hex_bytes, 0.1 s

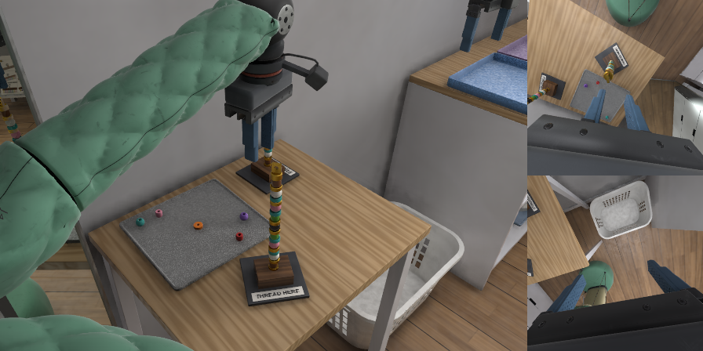R 481 349 972, 0 100 0, 80 0 60, 110. L -3 393 603, 0 100 0, -56 0 -83, 34. Base. Camera 712, 1 60 80, 100 -1 0

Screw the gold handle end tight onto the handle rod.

7FD7FA7FB80080080000079286584D7EF85279CA21800800800
